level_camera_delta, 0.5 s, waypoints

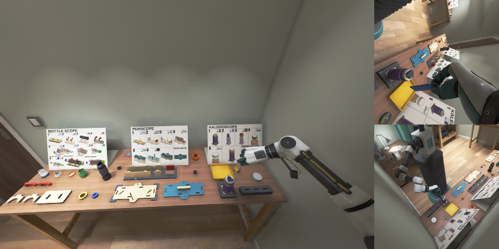R 287 512 444, -18 81 55, -96 -3 -27, 0, tips 15 40 124, 23 53 125, 7 54 125, -10 43 56, -22 42 51. Base. Camera 1573, 0 54 84, 100 0 0

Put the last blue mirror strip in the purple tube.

R482520476505462504500t503520492i498489496m499492496r500499500l501500500 B500500500
